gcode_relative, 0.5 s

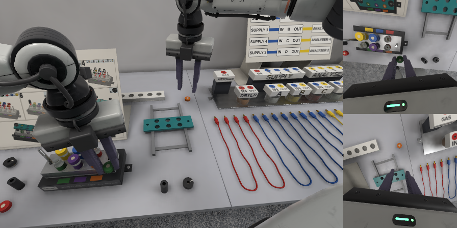R 553 -286 142, 5 -6 -100, -68 -73 1, 41. L 384 19 107, 0 -1 -100, -9 -100 1, 25. Base. Head -25 43. Camera 145 -35 449, 67 -31 -68, -42 -91 0

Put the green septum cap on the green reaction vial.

T1 G91 G1 X80.2 Y-55.3 Z-84.3 A-4.0 B-4.2 C2.9 S40.6
T2 G91 G1 X66.4 Y98.2 Z16.5 A0.1 B-0.2 C-13.0 S0.4
